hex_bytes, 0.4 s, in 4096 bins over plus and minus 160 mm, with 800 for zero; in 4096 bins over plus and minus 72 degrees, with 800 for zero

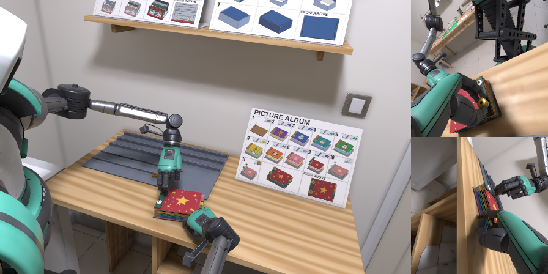R 35 679 660, 15 90 42, -66 -22 72, 0, tips 33 78 94, 29 109 122, 6 40 64, -10 37 59, -22 37 54. L -95 613 809, 1 100 -2, 3 2 100, 14, tips 15 -33 124, 24 -62 125, 6 -61 125, -10 -43 56, -22 -42 51. Base. Camera 679, 3 45 89, 100 -8 0

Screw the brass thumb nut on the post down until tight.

800800800800800800FFF8008008007F98117FA8008008008008008008008008007E87E67F5803825D3CFF87F2811800800800800800800800800800800800800800800800800
